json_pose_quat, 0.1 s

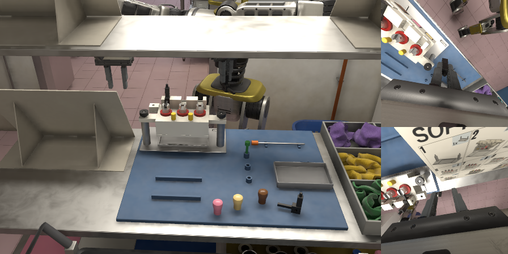R 493 -205 1111, 0 0 -100, 34 -94 0, 36. L 326 98 1115, 0 1 -100, -80 60 0, 13. Base. Camera 1380 448 1637, -77 -35 -54, -40 91 -2
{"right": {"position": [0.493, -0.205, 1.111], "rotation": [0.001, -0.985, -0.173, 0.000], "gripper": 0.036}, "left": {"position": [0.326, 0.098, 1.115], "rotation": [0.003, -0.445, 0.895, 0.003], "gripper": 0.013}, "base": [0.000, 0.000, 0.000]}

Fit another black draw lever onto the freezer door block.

{"left": {"position": [0.342, 0.066, 1.115], "rotation": [0.003, -0.378, 0.926, -0.002], "gripper": 0.000}}
